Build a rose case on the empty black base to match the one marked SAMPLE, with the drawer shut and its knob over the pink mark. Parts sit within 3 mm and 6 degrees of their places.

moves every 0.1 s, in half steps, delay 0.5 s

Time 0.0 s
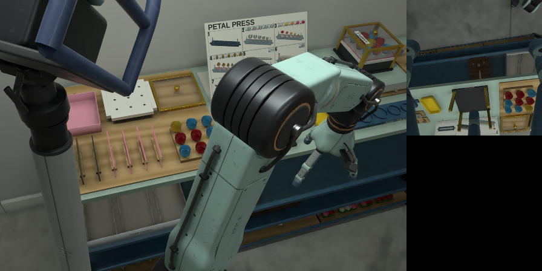C549 R585683389500600500407500536142t500418647i571541647m429541647e525584337

hold
R506496503503508500500
R512490508506522497500
R515486511510530496500
R515486511510530496500
R515484511510532496500
R516484512510532496500
R515486511510530496500
R517486509510530496500
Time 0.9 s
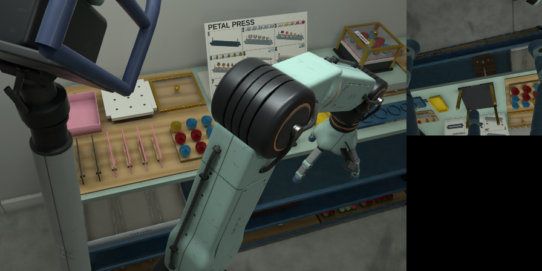C549 R586681390501600503411500545142t500418647i571541647m429541647e525584337

R518486511510532496500
R518486511510532496500
R516486512512530495500
R516488512512530495500
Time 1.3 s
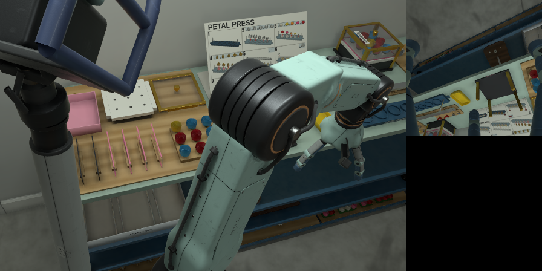C549 R590678393505599510424497565142t500418647i571541647m429541647e524584335

R516488512510532496500
R515488511510532496500
R516486512510532496500
R515488511510530496500
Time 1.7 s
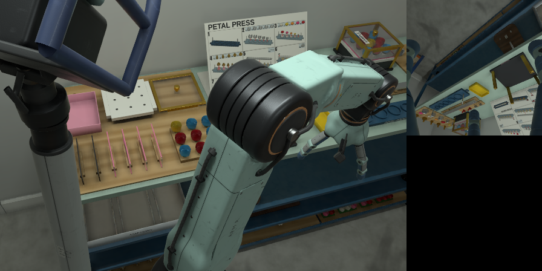C549 R594675396511598516441494581142t500418647i571541647m429541647e524584335

R511492509509522498500
hold
hold
R500500500500500500500
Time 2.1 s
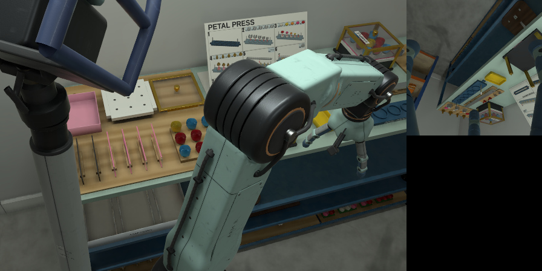C549 R597672398518596520462488592142t500418647i571541647m429541647e523583334

B502499503
B506497512
R503500500 B512493525
B519490537
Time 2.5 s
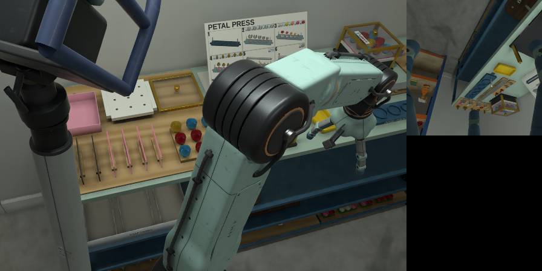C549 R599671400522595522474484595142t500418647i571541647m429541647e522583334

B524487548
B529485557
B533484565
B536482571
B539481575
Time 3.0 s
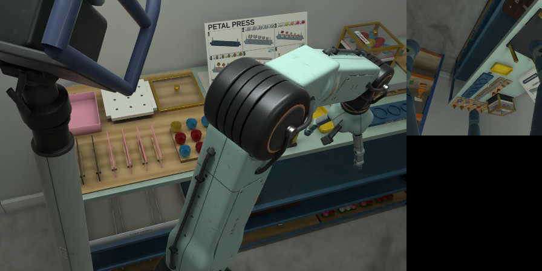C549 R598670405521595523470484594142t500418647i571541647m429541647e524583336

B540481577
B539482576
B537482573
B535483569
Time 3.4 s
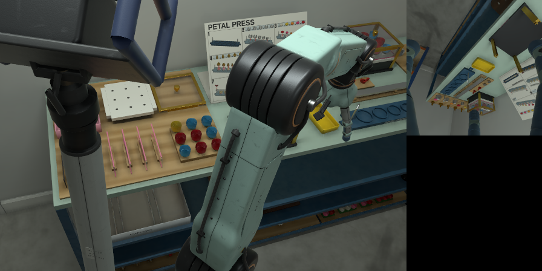C549 R592671431516595526453484587142t500418647i571541647m429541647e533583351

B532484564
B527486555
B522489544
B517491533
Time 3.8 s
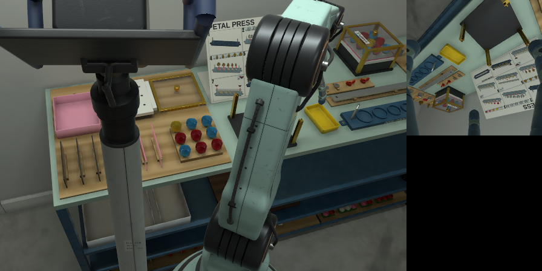C549 R579671458511595529436484575142t500418647i571541647m429541647e537583365

B510494521
B504497510
hold
hold
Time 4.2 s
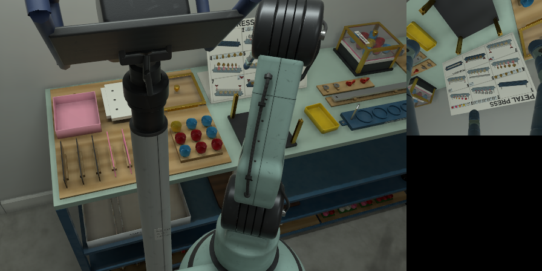C549 R563671480505595530423484562142t500418647i571541647m429541647e539583380

hold
hold
R514514498487492498500
R526530493476484497500
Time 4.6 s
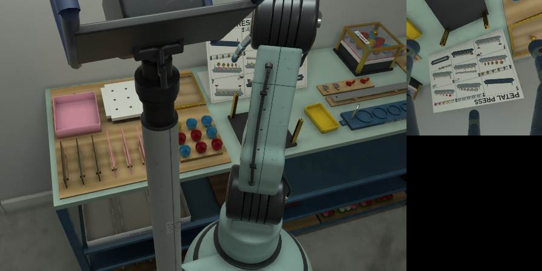C549 R555671487503595530419484556142t500418647i571541647m429541647e539583386

R533538494470482497500
R534538493470482497500
R534538493470482497500
R533538494470482497500
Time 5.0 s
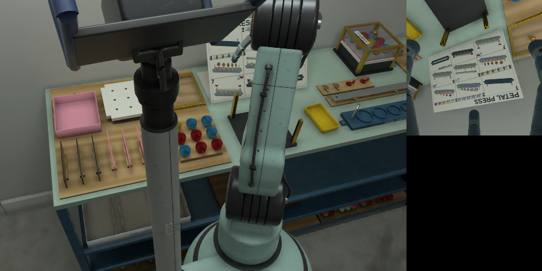C549 R555671486503595531419484556142t500418647i571541647m429541647e539583386

R530536494472482496500
R529536493472482496500
R530538491470482497500
R531538493470482497500
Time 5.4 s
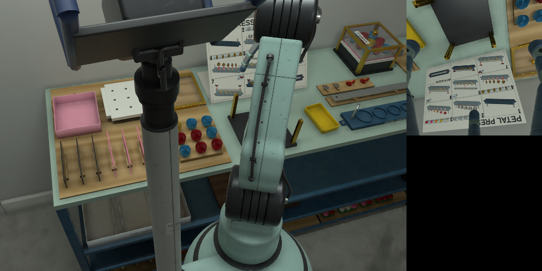C549 R563679484502600509411498546142t500418647i571541647m429541647e543588400

R533538494472482496500
R530534494472482496500
R517520495482488498500
R506508497
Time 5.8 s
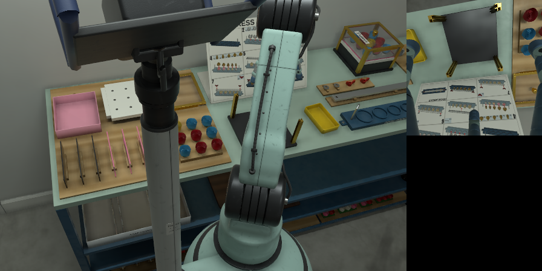C549 R569686482505599490406508534142t500418647i571541647m429541647e546594409

hold
hold
R461502490503500500500
R422506479507500502500
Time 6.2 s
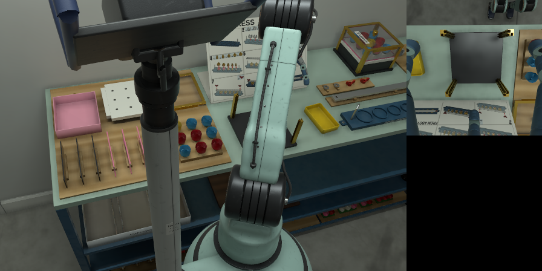C549 R576694480510595470403516518142t500418647i571541647m429541647e549602421

R402510473510500502500
R399512473508500503500
R402510473506500503500
R403508474506502503500
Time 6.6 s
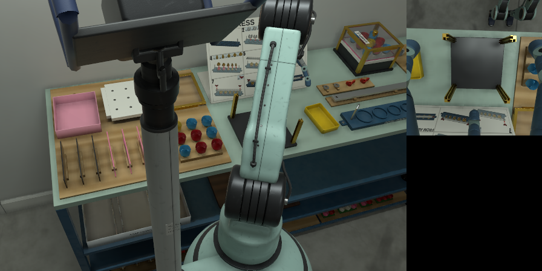C549 R577695480511594467403517516142t500418647i571541647m429541647e549603422

R403508474508502503500
R402506473508500503500
R401506471507500505500
R404506472507500505500
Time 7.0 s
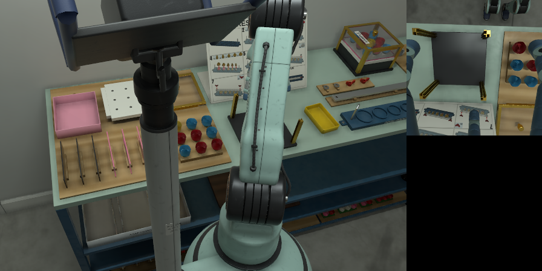C549 R558697474510596473402515517142t500418647i571541647m429541647e542597415

R405506473507500505500
R403508474507500505500
R402510473507500505500
R402510473507500505500
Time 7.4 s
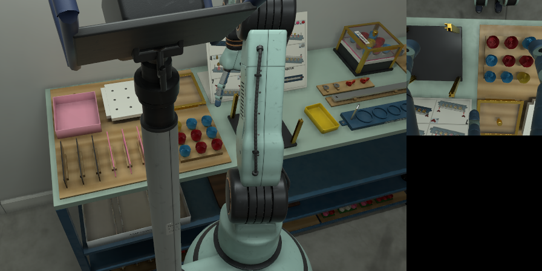C549 R536699468509597478402513518142t500418647i571541647m429541647e535593408

R405510473507500505500
R405510476508500503500
R405512476507502502500
R410512476506502503500
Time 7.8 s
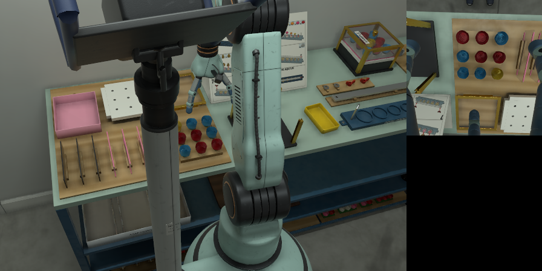C549 R515700462506598484402509518142t500418647i571541647m429541647e529590402

R443508485504500504500
hold
hold
hold
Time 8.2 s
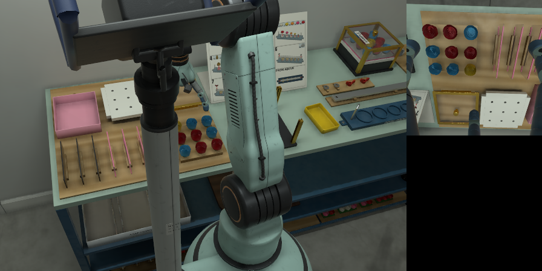C549 R494702456505599489402507519142t500418647i571541647m429541647e523590400

hold
B500501500
B500502500
B500503500
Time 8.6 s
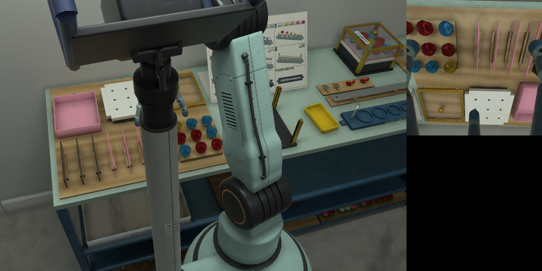C549 R482704453503600492402505519142t500418647i571541647m429541647e519591399

B501504500
B501505500
B501506500
B501507500
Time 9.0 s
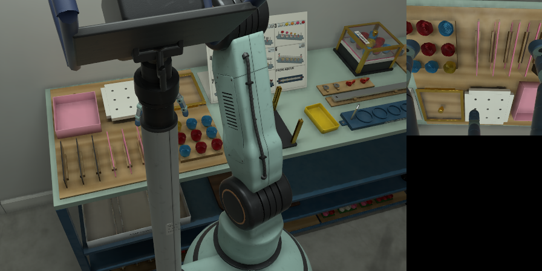C549 R481704453503600492402504519142t500418647i571541647m429541647e519591399

B502507500
B502508500
B502509500
B502510500
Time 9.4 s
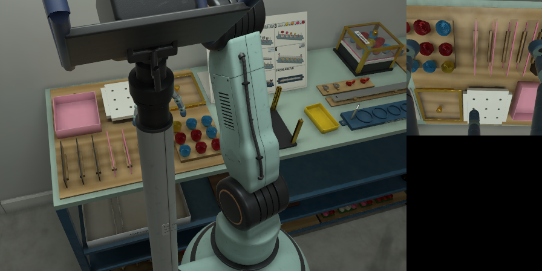C549 R480704452503600492402504519142t500418647i571541647m429541647e518591399

B502510500
B502510500
B502510501
B502510501
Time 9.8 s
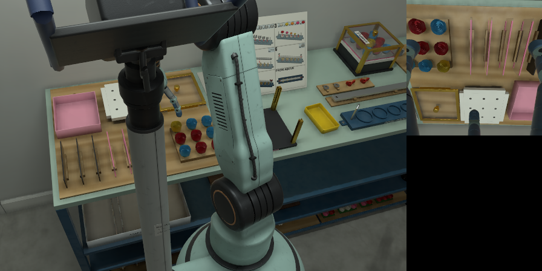C549 R476704452503600492402504519142t500418647i571541647m429541647e513591398

B502511500
B502510500
B502510500
B502509500
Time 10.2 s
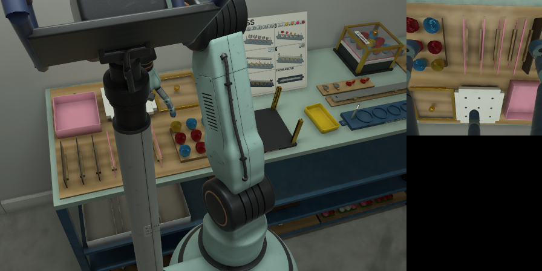C549 R472704451503600492402504519142t500418647i571541647m429541647e510591398

B502509500
B502508500
B502507500
B501506500
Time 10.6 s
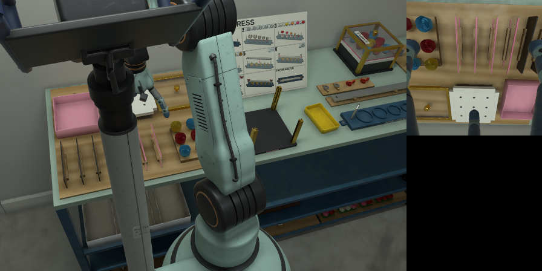C549 R467704450503600492402504519142t500418647i571541647m429541647e504591397

B501506500
B501505500
B501503500
B500502500
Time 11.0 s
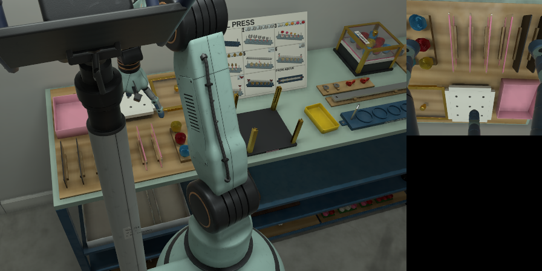C549 R463704450503600492402504519142t500418647i571541647m429541647e501591397

hold
hold
hold
R500500500
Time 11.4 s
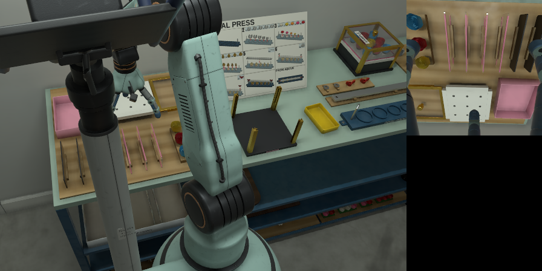C549 R461704450503600492402504519142t500418647i571541647m429541647e499591396

hold
hold
hold
hold
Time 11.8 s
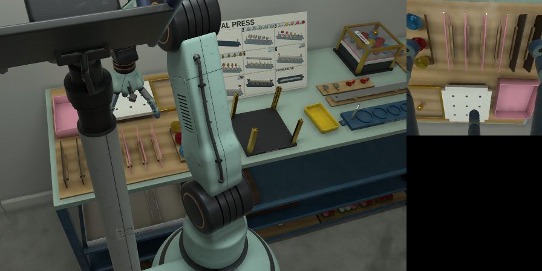C549 R461704450503600492402504519142t500418647i571541647m429541647e498591396

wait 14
Rt500495497i505503497m495503497
Rt500485491i513508492m487508492
Rt500478485i520512486m480512486
Rt500479484i520511485m480511485
hold
hold
Rt500498498
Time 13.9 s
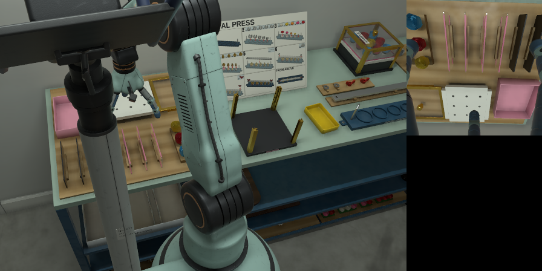C549 R461704450503600492402504519142t500412643i575544644m424544644e498591396

hold
R494502505500504500500t500501500i499500500m501500500
R472512520501516499500t500503502i496498503m504498503
R449522536503528500500t500501500i499500500m501500500
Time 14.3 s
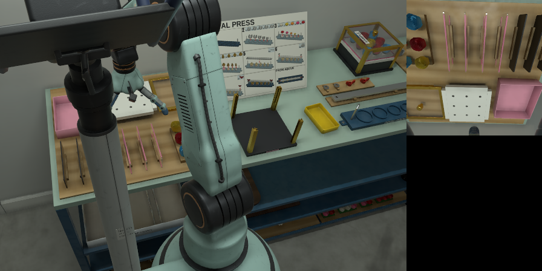C549 R461704450503600492402504519142t500392628i594554630m406554630e498591396

R439526542503534500500t500506505i493496506m507496506
R438526545503538500500t500502501i499500500m501500500
R438528545503536500500t500504503i496498503m504498503
R437528544503536500500t500499500i501501499m499501499
R437528544506536500500t500503503i497498503m503498503
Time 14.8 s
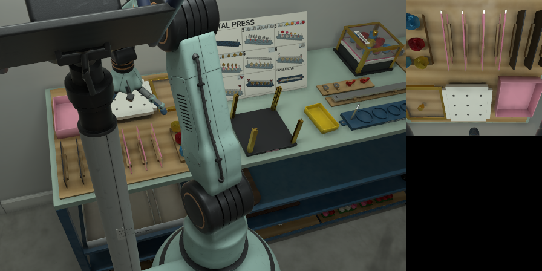C549 R457706452503600493404505527142t500393628i593553631m407553631e495594400

R440526541506534500500t500498499i501500499m499500499
R440526541504536502500t500504503i493496505m507496505
R439526542504536502500t500502502i499499500m501499500
R437526544504536502500t500507504i494496504m506497504
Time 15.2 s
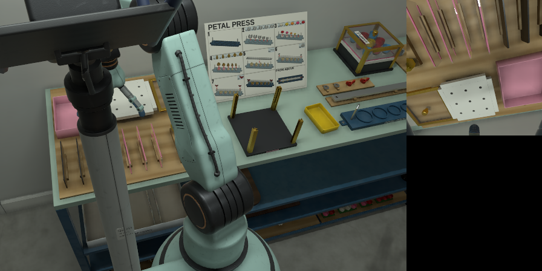C549 R443712462502600494415505552142t500397631i590552633m410552633e485603409

R437526544503536500500t500499500i500500499m500500499
R438526545503536500500t500500501i501501499m499501499
R438526545506536500500t500498498i500501499m500500499
R438528545506534500500t500502502i501500500m499500500
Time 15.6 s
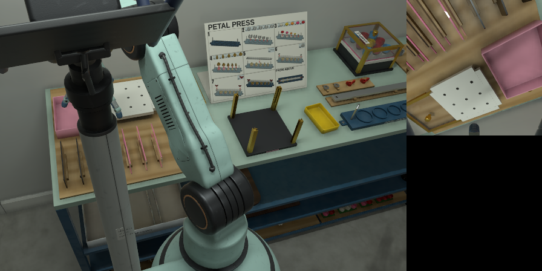C549 R430717471501600496432503573142t500398633i587550636m413550635e477614416

R441526543504532502500t500502501
R465516527503518500500
hold
R501500501501500501500m501500500
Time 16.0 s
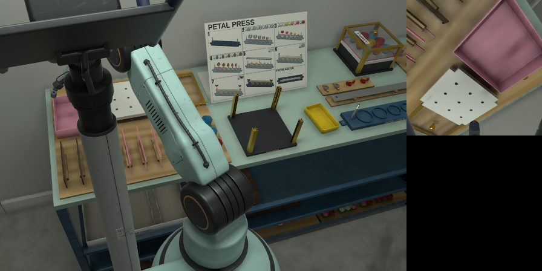C549 R416723481501600498454502589142t500399634i586549636m414550636e468630422

hold
R500504500
R500520500
R500538500501500501500
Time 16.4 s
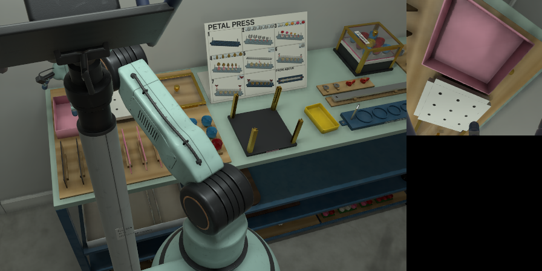C549 R406727487501600499471501596142t500401635i586549636m414549636e462643425

R499546501
R499546501
R499546501
R497542503
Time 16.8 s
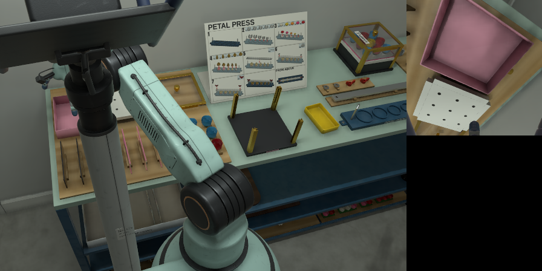C549 R406727487500600500471500596142t500401635i586549636m415549636e463643425

R499524501
R500508500
hold
hold
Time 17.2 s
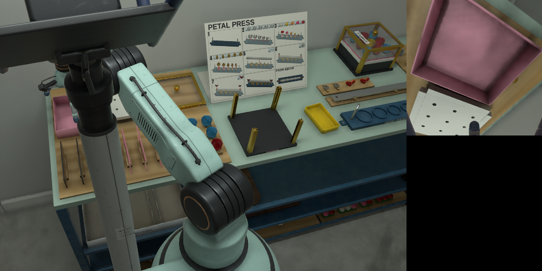C549 R406738488500600500471500596142t500401635i586549636m415549636e461648427

hold
R500504500
R499510499
R499512499
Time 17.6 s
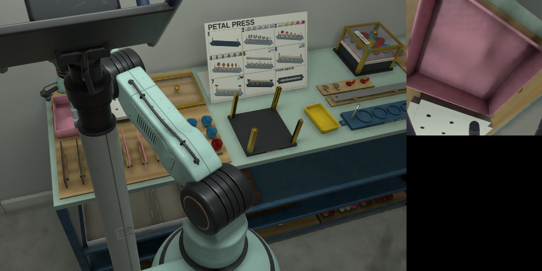C549 R406742488500600500471500596142t500401635i586549636m415549636e461651427

R499512501
R499512501
R500512500
R500512500
R501512501
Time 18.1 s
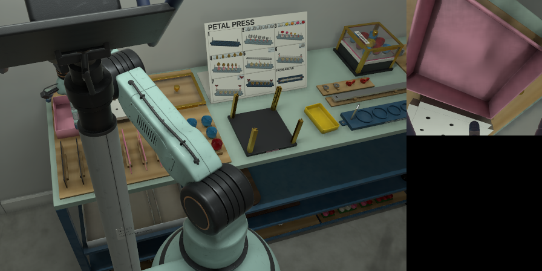C549 R406744488500600500471500596142t500401635i586549636m415549636e461651427

R501510501
R500510500
R500512500
R500512500
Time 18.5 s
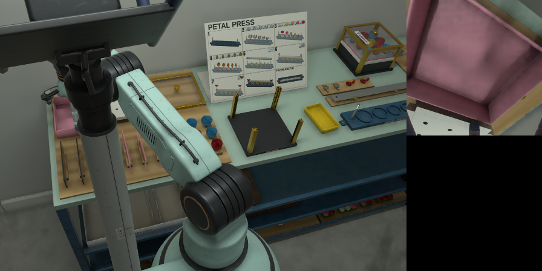C549 R405746488500600500471500596142t500401635i586549636m415549636e461653427

R500508500t500500501
hold
Ri499500500
hold
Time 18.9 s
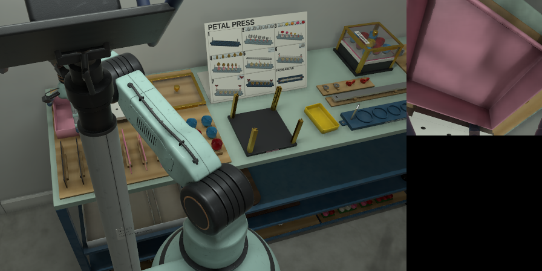C549 R406748488500600500471500596142t500401635i586549636m415549636e460654428

Rt500502502i496498503m502499502
Rt500502501i489494508m510494508
Ri499500500m511494508
Rt500509505i493497504m506496504
Rt500517508i482491508m516492507
Rt500525511i470484512m527485510
Ri470483511m528484510
